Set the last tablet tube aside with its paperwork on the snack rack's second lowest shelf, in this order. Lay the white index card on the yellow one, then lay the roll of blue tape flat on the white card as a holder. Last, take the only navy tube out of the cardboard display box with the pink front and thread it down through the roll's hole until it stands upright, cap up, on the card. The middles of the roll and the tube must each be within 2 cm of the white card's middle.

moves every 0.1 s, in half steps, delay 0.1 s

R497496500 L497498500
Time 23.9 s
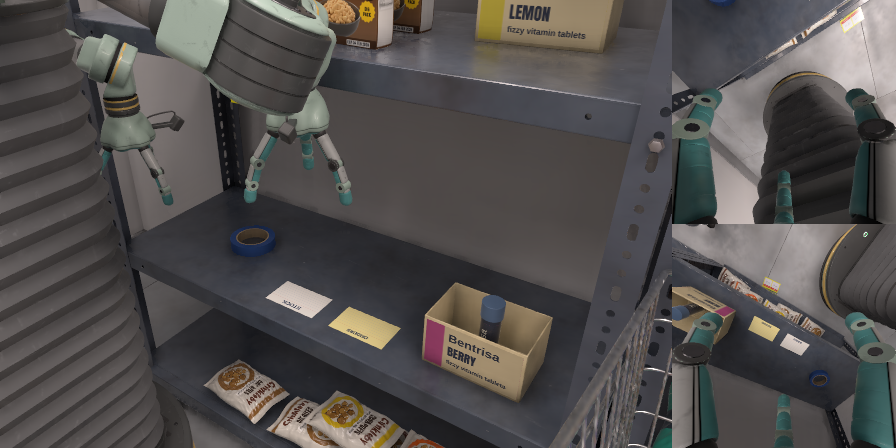C530 R483590448500600500418500558142t500418647i571541647m429541647e482524378 L402613496500600500582500442142t500582647i571459647m429459647e345549537

R491498498500490497500
R478502494501476493500
R468504491501462490500
R461506490502456489500
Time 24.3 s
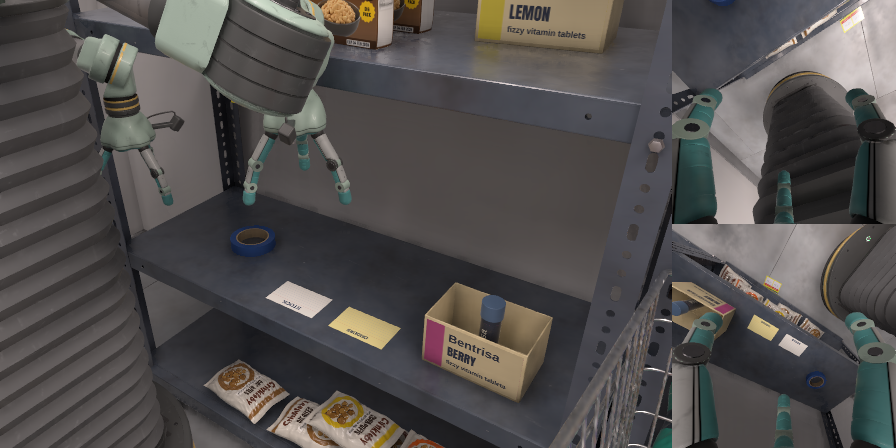C530 R481590448503600500413502549142t500418647i571541647m429541647e481525378 L402613496500600500582500442142t500582647i571459647m429459647e345549537

R460506488502452489500
R460508491502452489500
R460508491502452489500
R461508492502454489500
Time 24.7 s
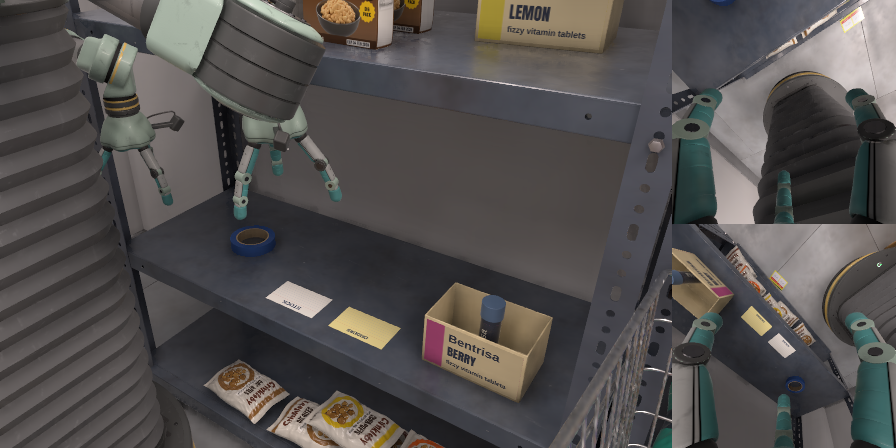C530 R475592446509600503403508524142t500418647i571541647m429541647e480525375 L402613496500600500582500442142t500582647i571459647m429459647e345548537

R468506493501462490500
R480502496501476493500
hold
hold
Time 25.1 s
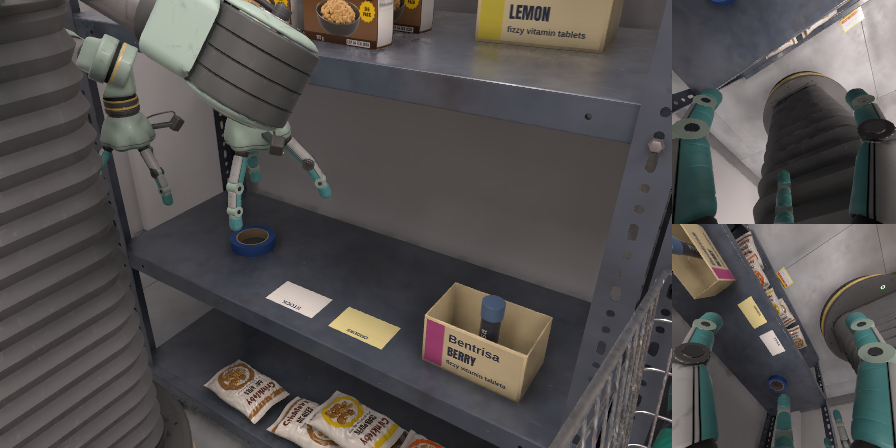C530 R472593446512599506401512507142t500418647i571541647m429541647e479526374 L402613496500600500582500442142t500582647i571459647m429459647e345548537

hold
hold
hold
R496496499
R496494499
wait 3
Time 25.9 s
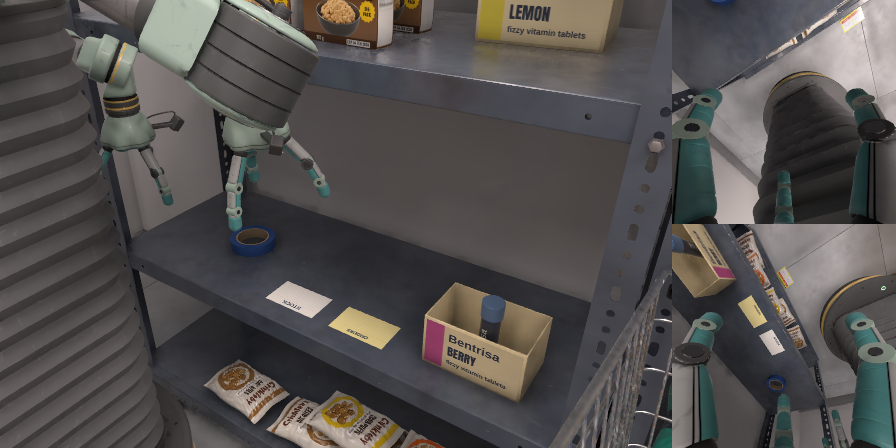C530 R472593445512599506401512507142t500418647i571541647m429541647e479526374 L402613496500600500582500442142t500582647i571459647m429459647e345548537

L499498499
R499502499 L499502499
R499510499e497518500 L499510499e501514499
R496522499e497530500 L497522500e500524500
R496534499e499544501 L497534500e501538501
R497542500e501550501 L497542500e501546501
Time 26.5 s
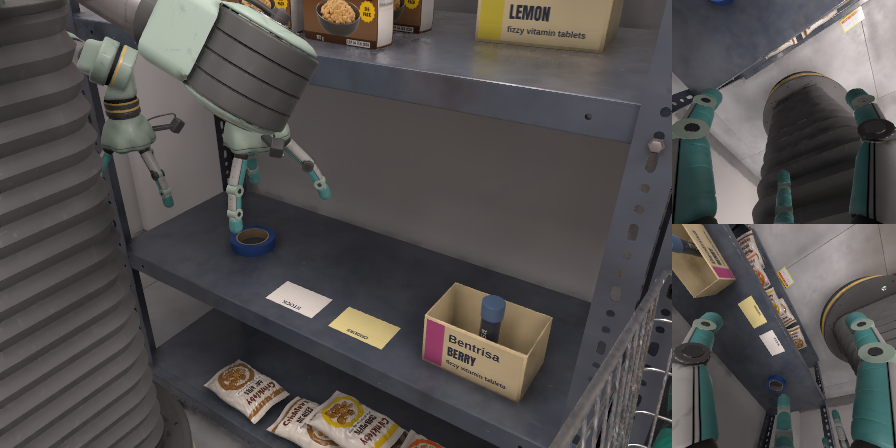C530 R471595445512599506401512507142t500418647i571541647m429541647e479530374 L402616496500600500582500442142t500582647i571459647m429459647e345552537

R497552500e499556501 L497552500e501554501
R497560500e499562501 L499560499e500560497
R497562500e497564500 L499564499e498562496
R499562499e497562500 L499562499e498560496
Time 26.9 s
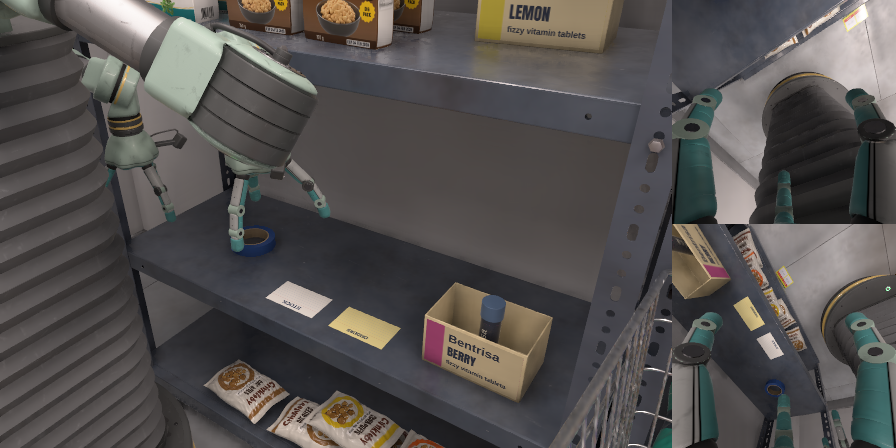C530 R471605445512599506401512507142t500418647i571541647m429541647e478539374 L402625496500600500582500442142t500582647i571459647m429459647e345561537

R499552499e499556501 L497554500e500554500
R499550499e501554501 L497550500e500552500
R499550499e501554501 L497550500e500552500
R499550499e501554501 L499550499e501554501
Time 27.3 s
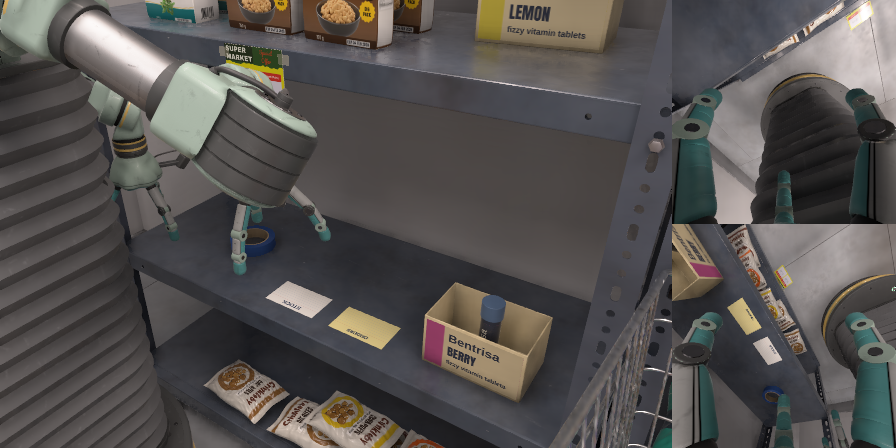C530 R471614445512599506401512507142t500418647i571541647m429541647e478548374 L402635496500600500582500442142t500582647i571459647m429459647e345570537

R500550500e501556501 L499552499e503554500
R497552500e500558503 L499554499e501556499
R497552500e500558503 L499552499e500554500
R497550500e500556503 L497550500e500554500
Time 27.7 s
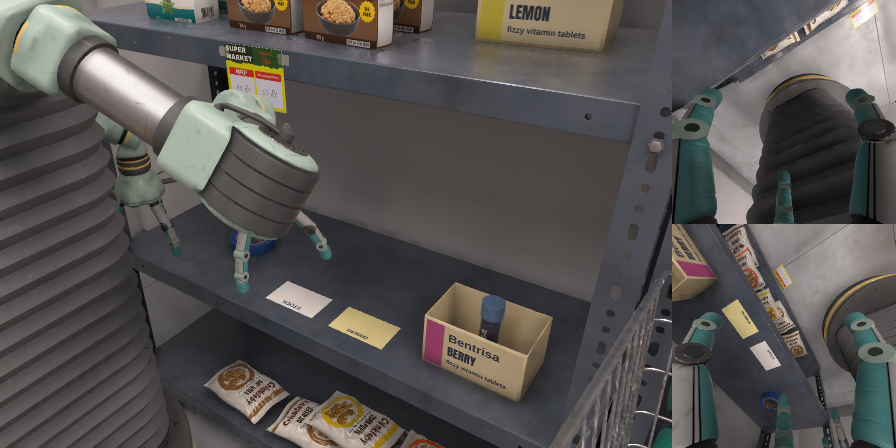C530 R471623445512599506401512507142t500418647i571541647m429541647e478557374 L402644496500600500582500442142t500582647i571459647m429459647e345579536

R499552499e499556501 L497552500e500554500
R499550499e500556500 L499550501e500554500
R499554499e499558501 L500554500e501556499
R497552500e500556503 L499552499e501554501
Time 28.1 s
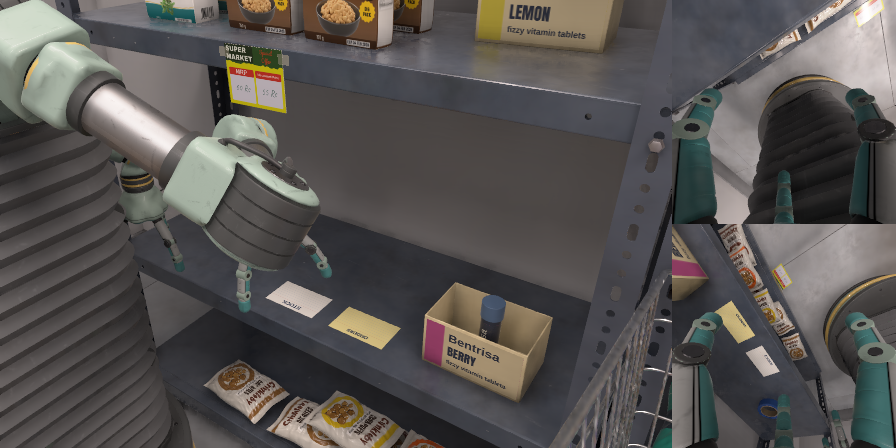C530 R471632445512599506401512507142t500418647i571541647m429541647e478566374 L402652496500600500582500442142t500582647i571459647m429459647e345588537

R497552500e500556503 L499554499e501556499
R499550501e501554501 L497550500e501554501
R499550499e501556501 L497552500e500554500
R499550499e500556500 L497552500e501554501
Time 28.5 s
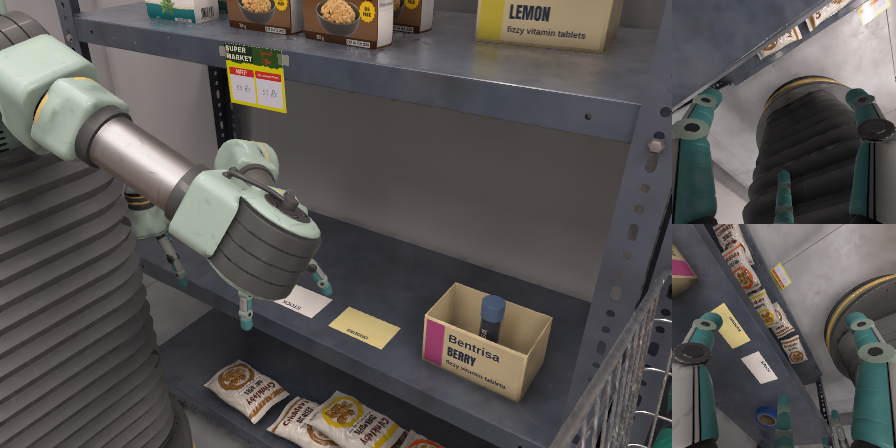C530 R471641445512599506401512507142t500418647i571541647m429541647e478575374 L402661496500600500582500442142t500582647i571459647m429459647e345597537

R499554499e499558501 L499554499e500556500
R497552500e499558501 L500554500e501556499
R497554500e499558501 L500554500e501556499
R497552500e500556503 L500552500e500554500
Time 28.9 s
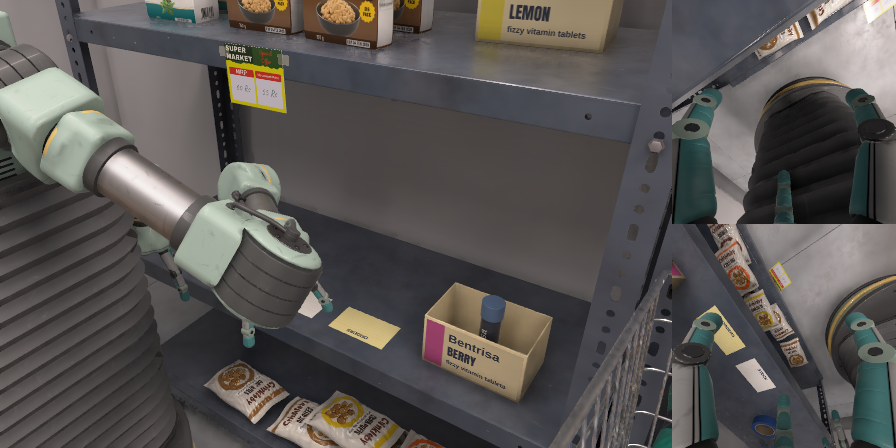C530 R471650445512599506401512507142t500418647i571541647m429541647e478584374 L402671496500600500582500442142t500582647i571459647m429459647e345606536

R499552499e501556501 L499552499e500554500
R500550500e501556501 L499550499e500554500
R500550500e501556501 L497550500e501554501
R500544500e501554501 L497546500e502552504
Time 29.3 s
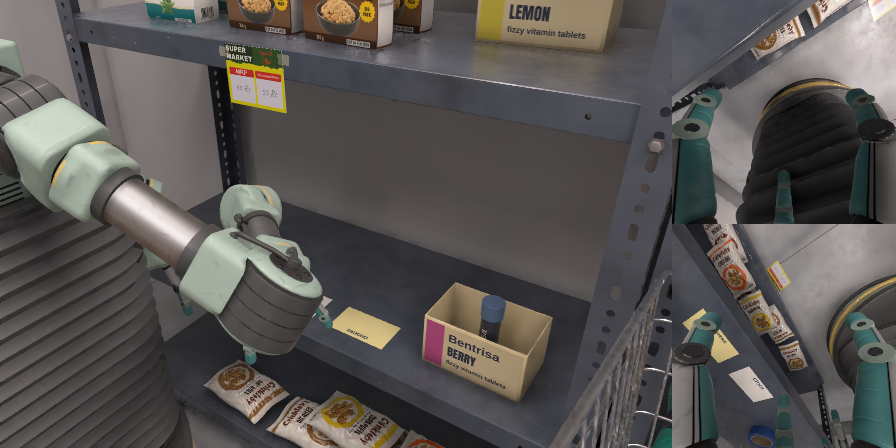C530 R471659445512599506401512507142t500418647i571541647m429541647e478593374 L402679496500600500582500442142t500582647i571459647m429459647e345615537

R499536499e504548501 L497538500e503546505
R497526500 L499526499
R497514500 L500514500
hold
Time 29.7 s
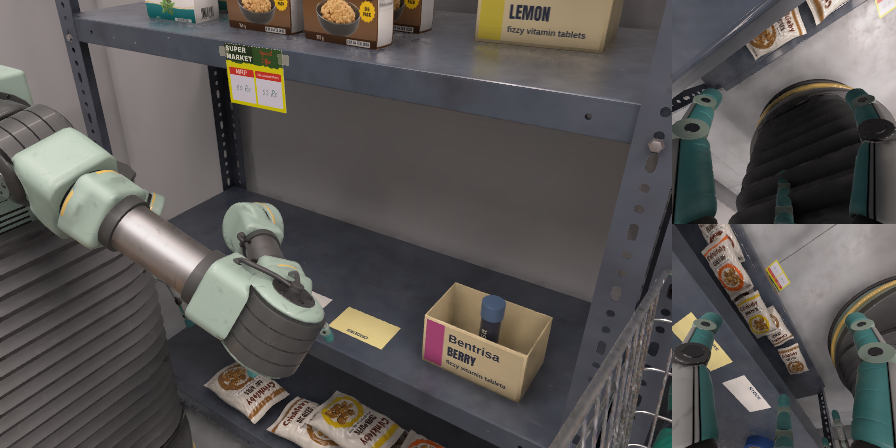C530 R471665445512599506401512507142t500418647i571541647m429541647e479599374 L402686496500600500582500442142t500582647i571459647m429459647e346621537

hold
hold
hold
R497500503500498500500
R491506513500486497500
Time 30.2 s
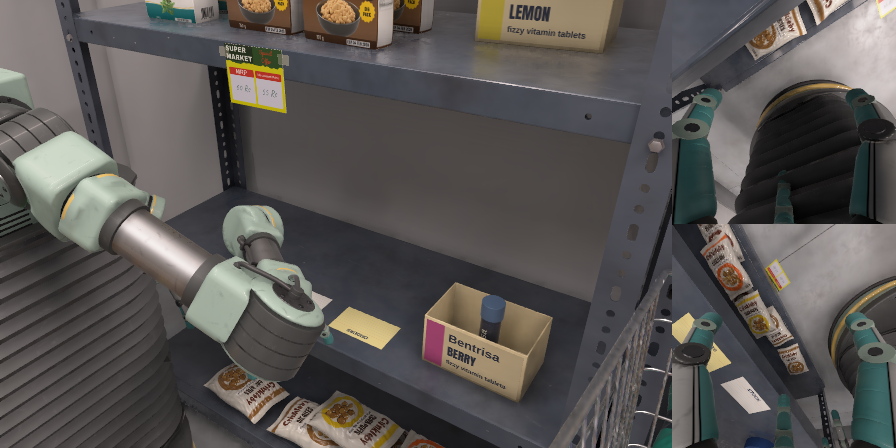C530 R471666445512599506401512507142t500418647i571541647m429541647e479599374 L402686496500600500582500442142t500582647i571459647m429459647e345621537

R485514526501472493500
R478522534501462490500
R475526537502456489500
R474526538502456489500
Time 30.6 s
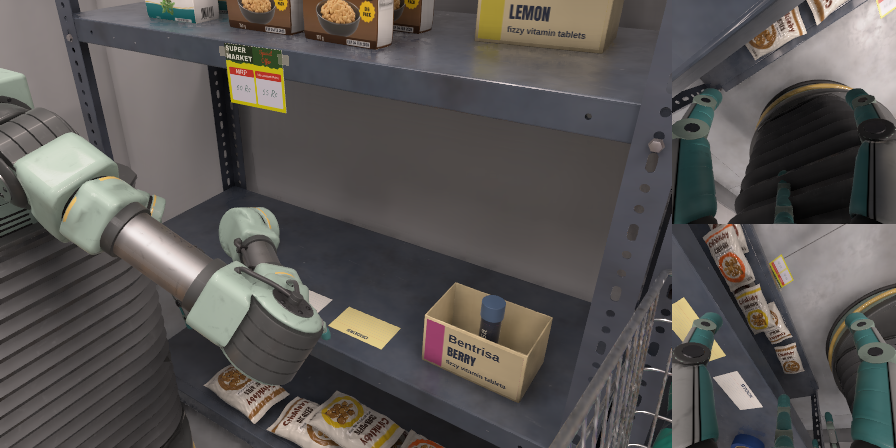C530 R469668449515599508401515493142t500418647i571541647m429541647e477605377 L402686496500600500582500442142t500582647i571459647m429459647e345621537

R475524540502456489500
R476524543502456489500
R477524544502456489500
R480524549502456489500
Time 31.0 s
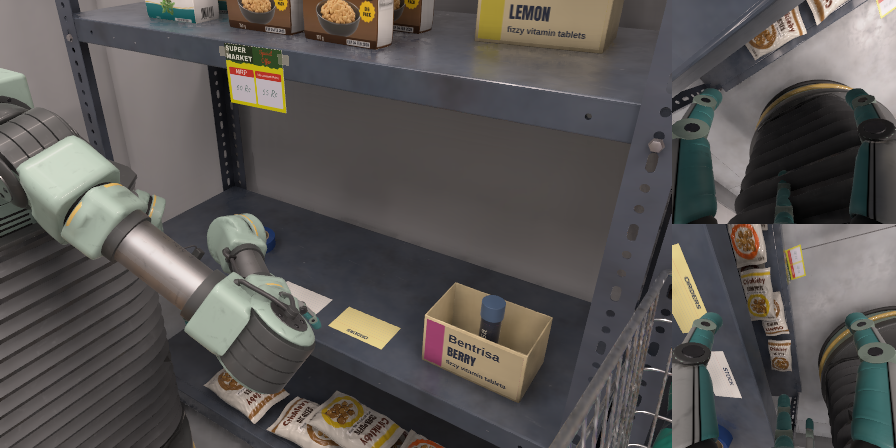C530 R465673456518597513408521469142t500418647i571541647m429541647e474613382 L402686496500600500582500442142t500582647i571459647m429459647e345621537

R483524552502456489500e484546534
R487526560502456489500
R488528567502456489500
R496528580502456489500
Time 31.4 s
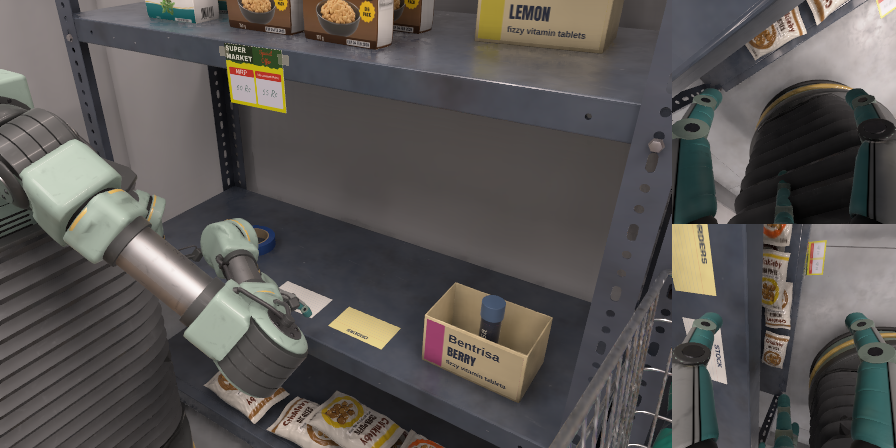C530 R463677465520596519420527447142t500418647i571541647m429541647e471620388 L402686496500600500582500442142t500582647i571459647m429459647e346621537

R504528586502456489500
R508526590504458490500
R509522586504462490500
R507516568504472493500
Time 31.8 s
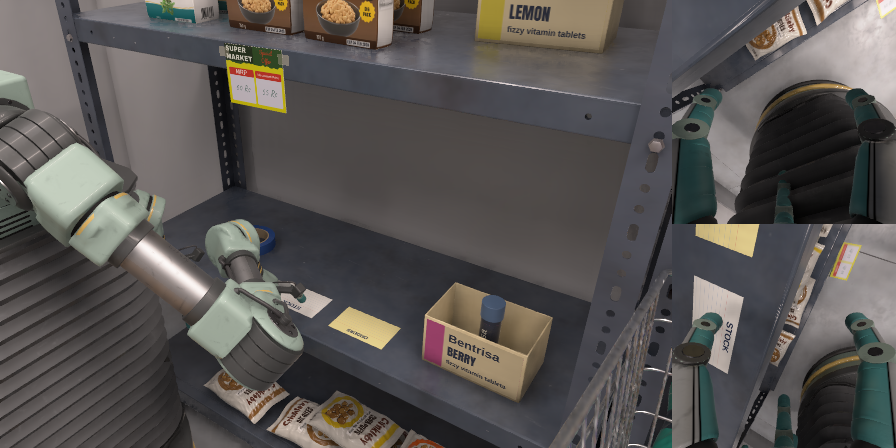C530 R463682479520595525437532429142t500418647i571541647m429541647e470625398 L402686496500600500582500442142t500582647i571459647m429459647e346621537

R505510545502482494500
R504504522
hold
R500498503500498500500
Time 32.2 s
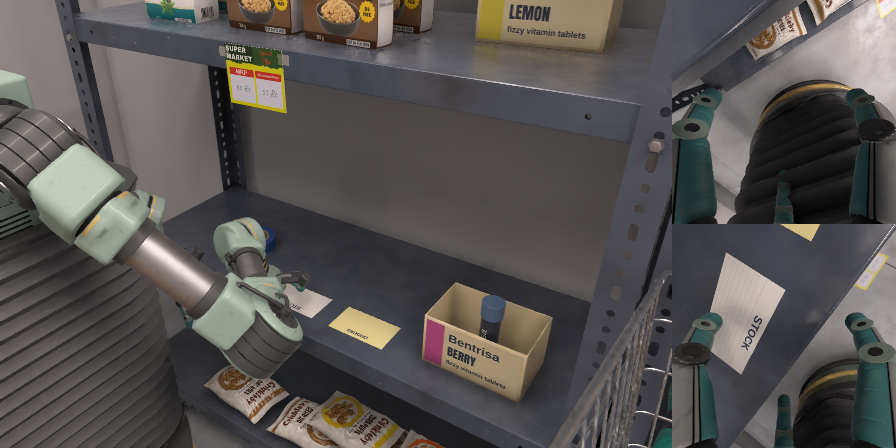C530 R464684487520594528445535424142t500418647i571541647m429541647e470626402 L402686496500600500582500442142t500582647i571459647m429459647e346621537

hold
hold
hold
R499506501496500502500
R499514504493502505500
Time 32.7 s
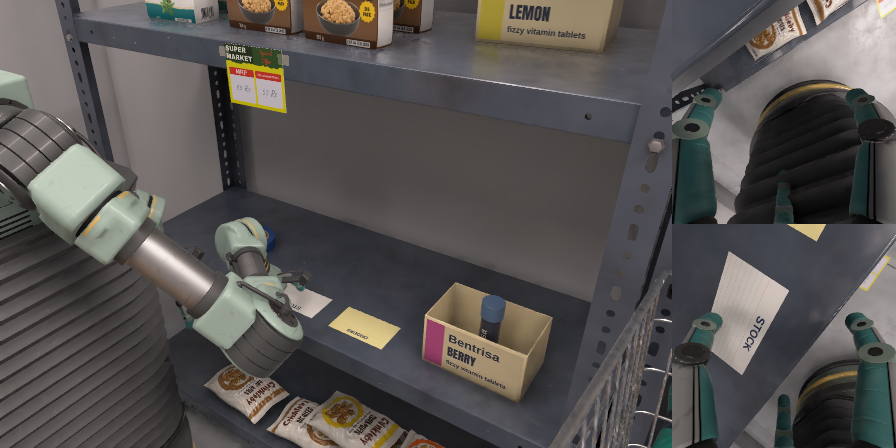C530 R464684487520594528446534423142t500418647i571541647m429541647e470626403 L402686496500600500582500442142t500582647i571459647m429459647e346621537

R499522504
R497526500
R489530485511500491500
R478532470524500482500
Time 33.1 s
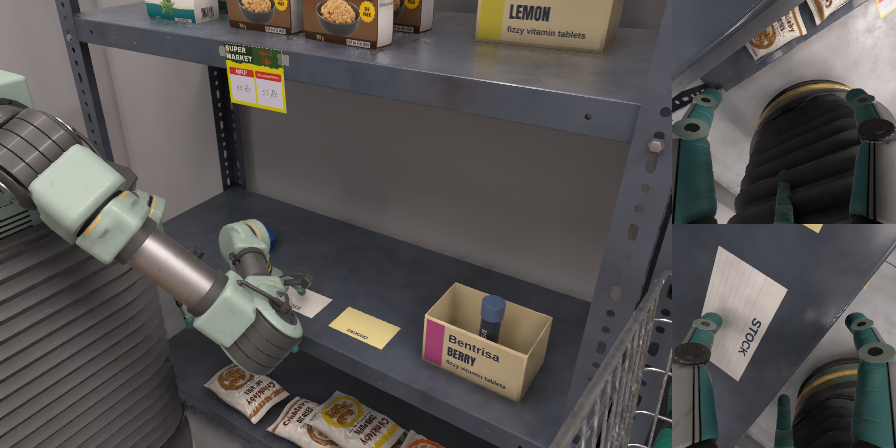C530 R464688488518595525445531423142t500418647i571541647m429541647e469627404 L402686496500600500582500442142t500582647i571459647m429459647e346621537

R469534459534500474500
R466534457539500471500t500503501e442528406
R466534457541500469500
R468532458541498469500t500505502
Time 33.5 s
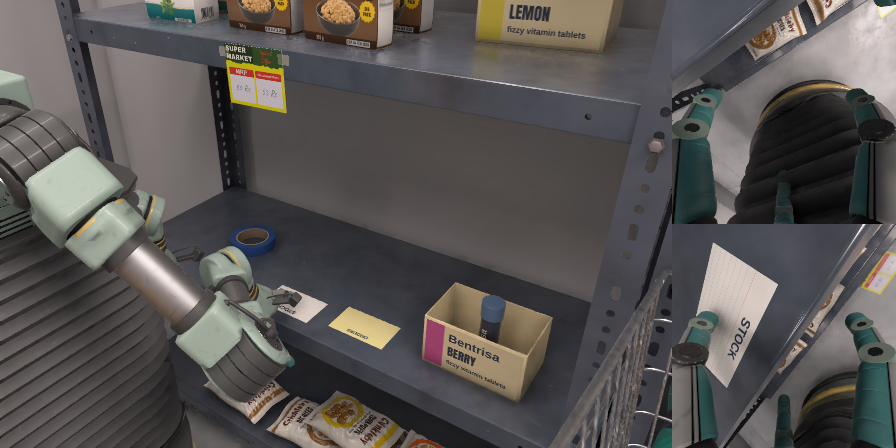C530 R461694482531585542450552431142t500415645i571541647m429541647e461631389 L402686496500600500582500442142t500582647i571459647m429459647e346621537

R469530459541498469500
R469528462538498472500t500505502
R476512473529498480500t500505502
R485492487519500488500t500504502i497498500m503498500
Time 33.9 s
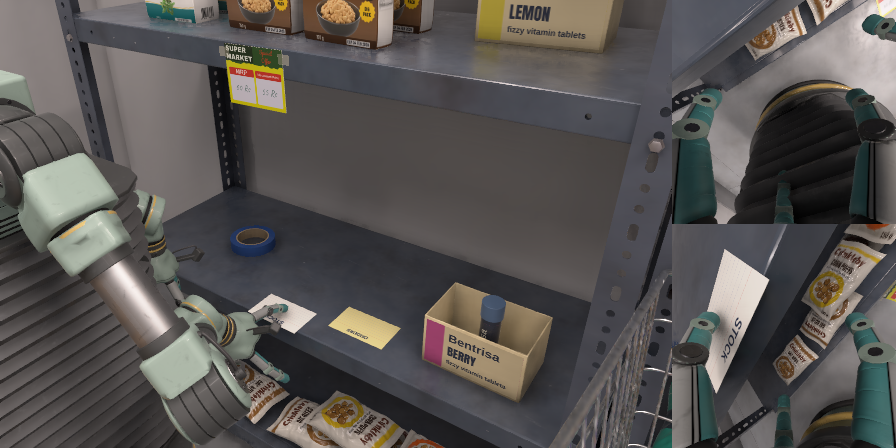C530 R457698477543568560461573445142t500416646i571541647m429541647e451634378 L402686496500600500582500442142t500582647i571459647m429459647e346621537

R497466500519500488500t500502501i490494500m510494500
R506446511526500483500i490494500m510494500
R511430515531498477500i491495499m509495499
R514424515533498475500i491495499m509495499
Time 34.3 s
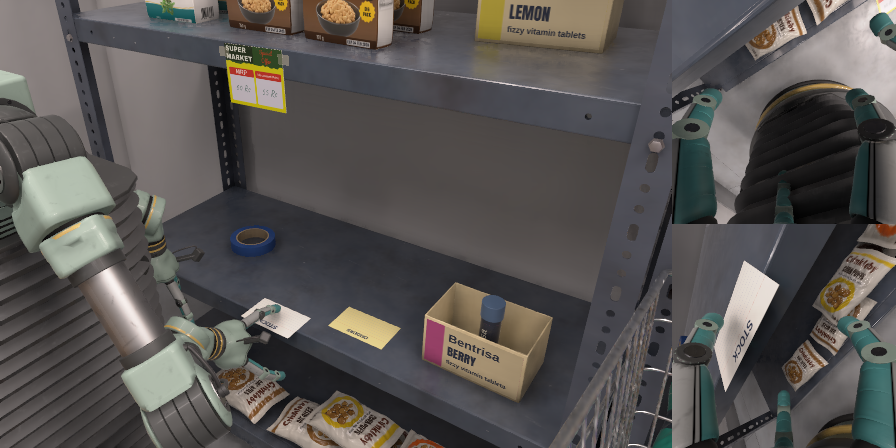C530 R457693477548556567467583454132t500419647i561535647m439535647e448634374 L402686496500600500582500442142t500582647i571459647m429459647e346621537

R509442511524500482500i490495500m510495500
Ri489494500m511494500
Ri489494500m511494500
R500494500501500499500i490494500m510494500
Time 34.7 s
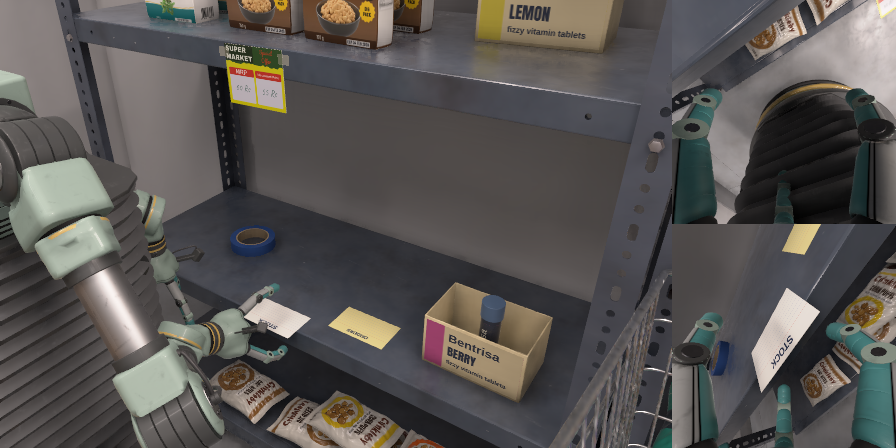C530 R458684479552543574475590465114t500418647i549528647m451528647e447634372 L402686496500600500582500442142t500582647i571459647m429459647e346621537

Ri490494500m510494500
Ri490494500m510494500
R497498500i490494500m510494500
Ri490494500m510494500
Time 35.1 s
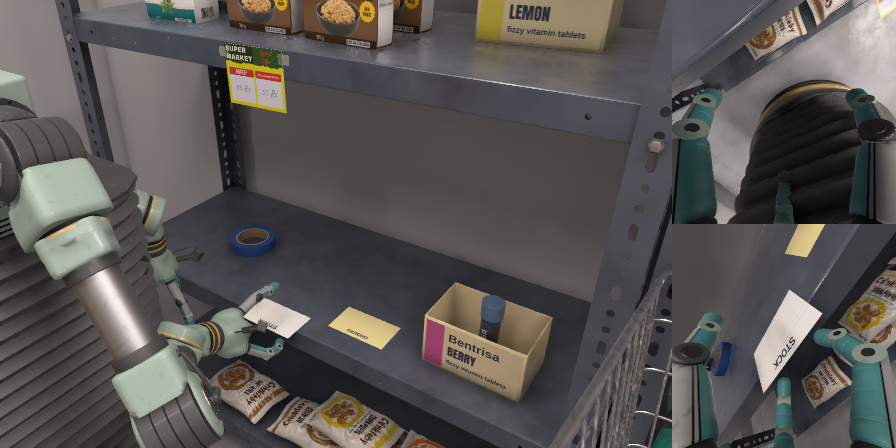C530 R459684479552542574476591465095t500418647i537521647m463521647e447634372 L402686496500600500582500442142t500582647i571459647m429459647e346621537

Rt500511501i495497499m505497499
Rt500524502i485491495m515491495
Rt500513499i497498500m503498500
Rt500512498
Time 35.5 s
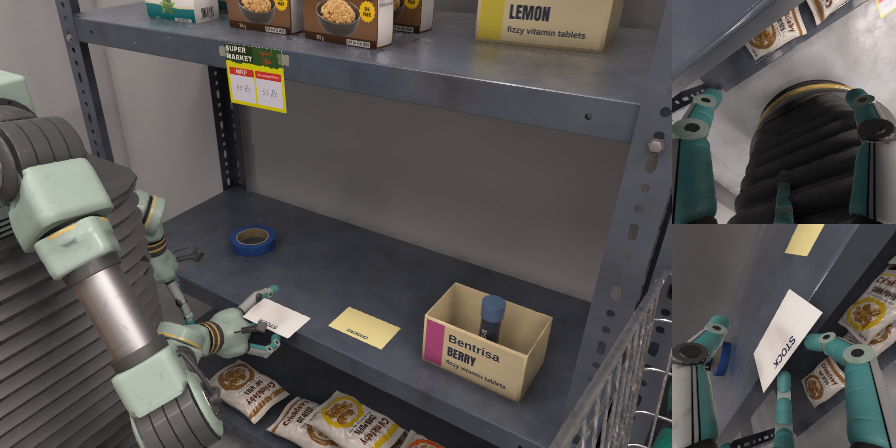C530 R458684479552542574476591465065t500435649i525514644m475514644e447634372 L402686496500600500582500442142t500582647i571459647m429459647e346621537

Rt500514498
Rt500516499
Rt500513500
Rt500512500
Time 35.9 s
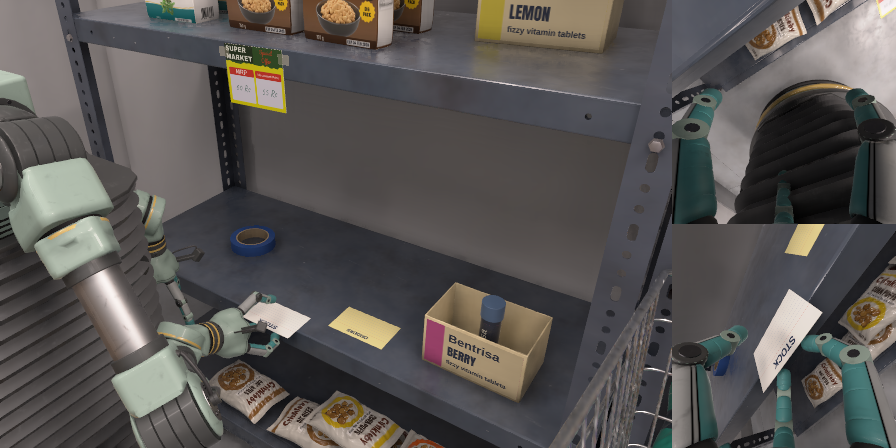C530 R458684479552542574476591465058t500451646i527516646m473516646e447634372 L402686496500600500582500442142t500582647i571459647m429459647e346621537

Rt500512500
Rt500512500
Rt500507498i490494496m510494496
Rt500516494i477487489m523487489
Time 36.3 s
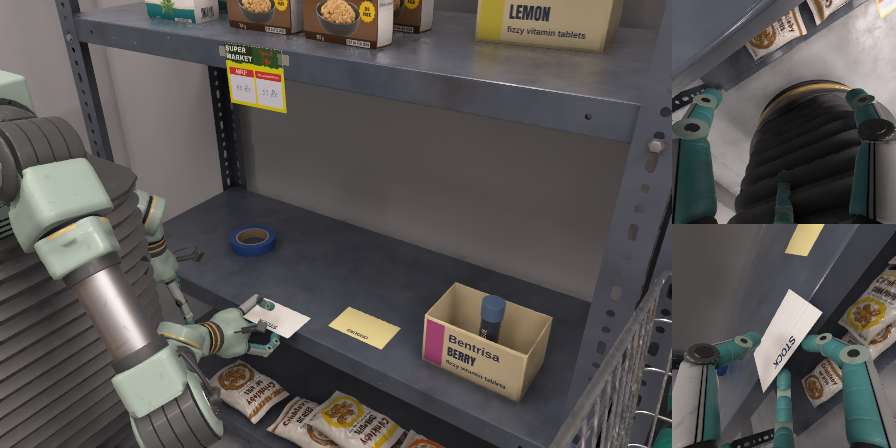C530 R458684479552542574476591465048t500465647i527515646m473515646e447634372 L402686496500600500582500442142t500582647i571459647m429459647e346621537

R500498500t500506500i496498501m504498501
R500500503t500507502i497498504m503498504
R502500504t500505504i499500506m501499506
R500498506t500509501i493496502m507496502
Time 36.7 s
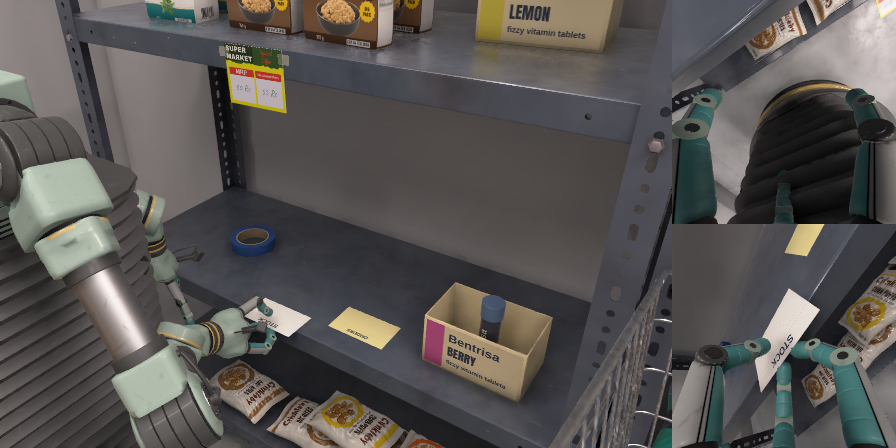C530 R459684479552542574476591465026t500475646i516510646m484509646e447634373 L402686496500600500582500442142t500582647i571459647m429459647e346621537

R499496504t500512500i496498500m504498500
R499494501t500503499i497498498m503498498
Rt500505498i492495496m508495496
R500494500t500504500i496498500m504498500
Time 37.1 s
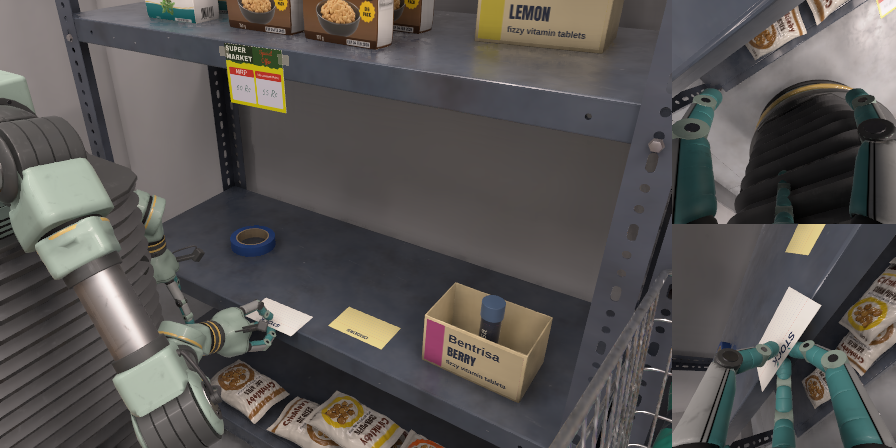C530 R459684480552542574475591465010t500485646i510506646m490506646e447634373 L402686496500600500582500442142t500582647i571459647m429459647e346621537

R500494500t500503501i498499501
R500492500t500503501i499499502m501499502
Rt500505500i497498500m503498500
R499492501t500505500i496497500m504498500
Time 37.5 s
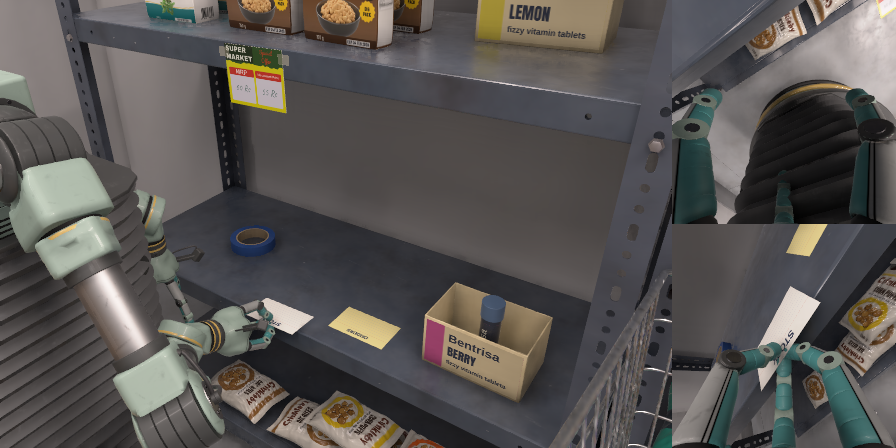C530 R459683480552543574475591465003t500489647i508504647m493504647e447634373 L402686496500600500582500442142t500582647i571459647m429459647e346621537

Rt500504497i495497496m506497496
R499494501t500508495i489493492m512493492
R499486501t500512492i484491488m516490488
R499464501m515491489
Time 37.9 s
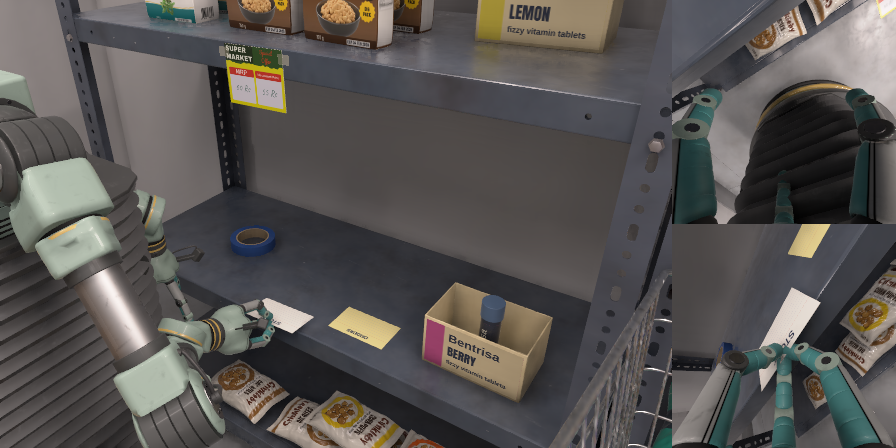C530 R459683480552542574476591465000t500491646i506503646m494503646e447634373 L402686496500600500582500442142t500582647i571459647m429459647e346621537

R505444507m515491489
R518438524
R526446534t500511494
R524464530
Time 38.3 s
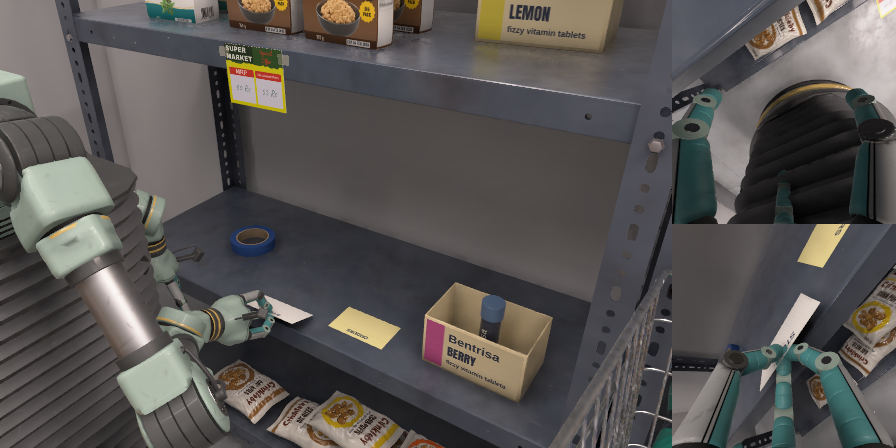C530 R460675482552543574475590465000t500491645i506503646m495503646e451632374 L402686496500600500582500442142t500582647i571459647m429459647e346621537

hold
hold
hold
hold
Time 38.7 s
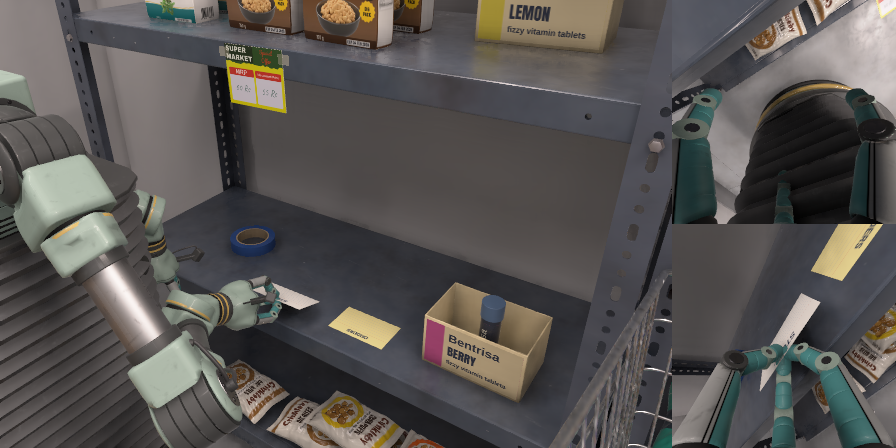C530 R463672485552542574476591465000t500491645i506503646m495503646e452632376 L402686496500600500582500442142t500582647i571459647m429459647e346621537

R533494490495502503500
R571490477488502508500
R604486467482502511500
R614486465479502511500
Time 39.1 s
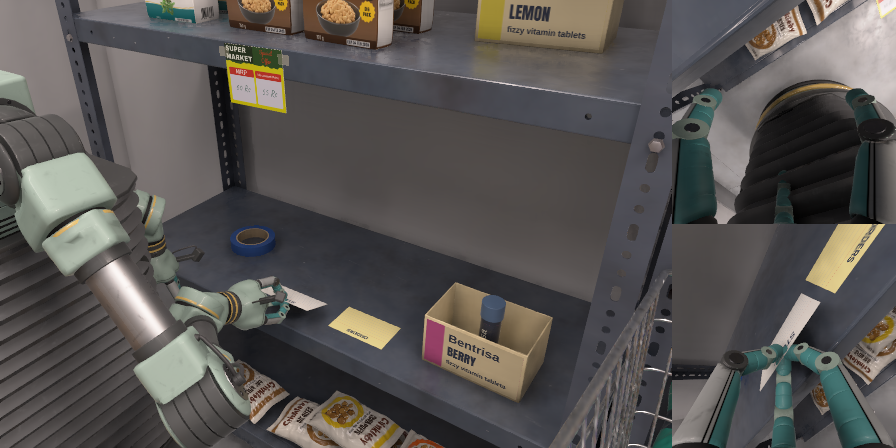C530 R471672482551548571472588461000t500491645i506503646m495503646e459626374 L402686496500600500582500442142t500582647i571459647m429459647e346621537

R617484462478502513500
R617480462478504513500
R618478460478504513500
R611482462481504512500
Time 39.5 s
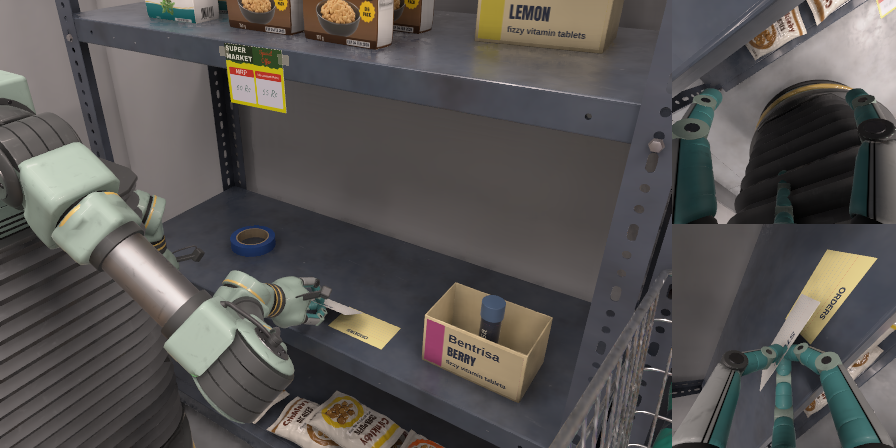C530 R491670476549560564466580451000t500491645i506503646m495503646e472611373 L402686496500600500582500442142t500582647i571459647m429459647e346621537

R591504473485502511500
R566526486489502506500
R532538494493500505500
R511534494
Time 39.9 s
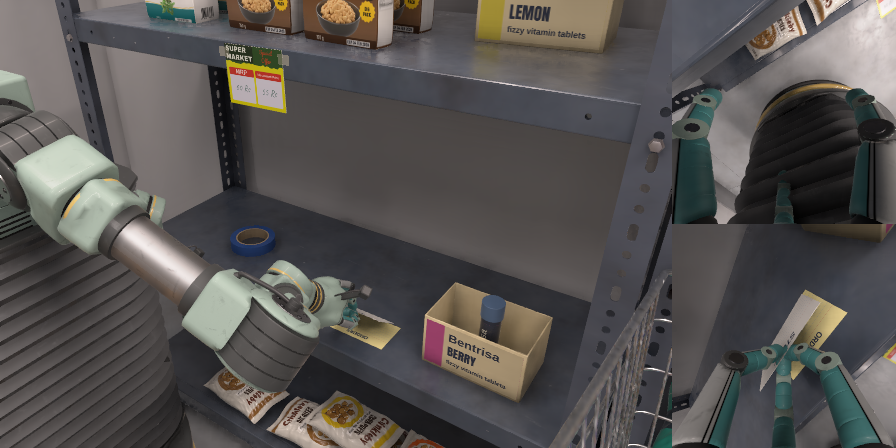C530 R504673473546566559462575446000t500491645i506503646m495503646e477604374 L402686496500600500582500442142t500582647i571459647m429459647e346621537

R497526489
R492522488
R491520489
R493518493i485492490m515492490
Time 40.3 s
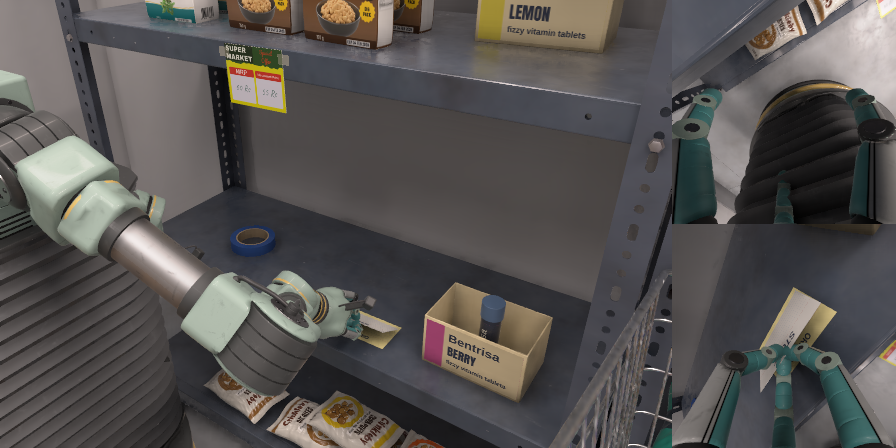C530 R503677471546567559461574445000t500491645i506503646m495503646e476606374 L402686496500600500582500442142t500582647i571459647m429459647e346621537

R496510496t500507496i490495493m509495493
R497500497t500498499i501501498m499501498
Rt500493501i508505501m492505501
Rt500492501i508504501m491505501
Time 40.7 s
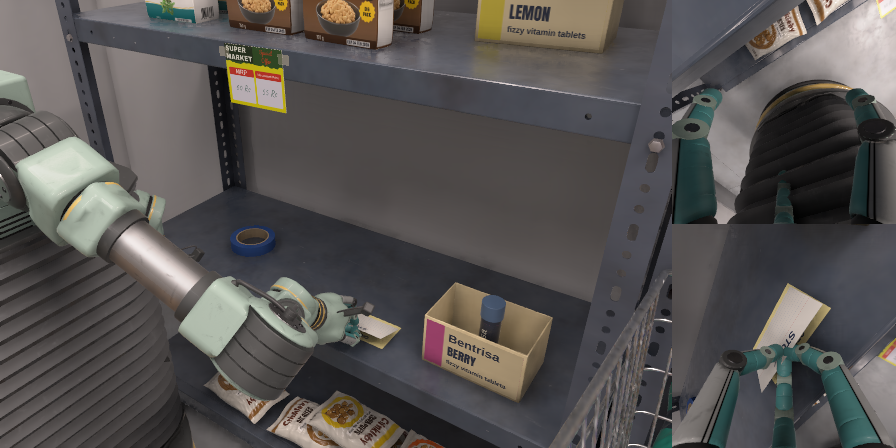C530 R503679471546567559461574445004t500488645i508505645m492505645e475606374 L402686496500600500582500442142t500582647i571459647m429459647e346621537

Rt500493502i507504502
Rt500497501
hold
Rt500501500
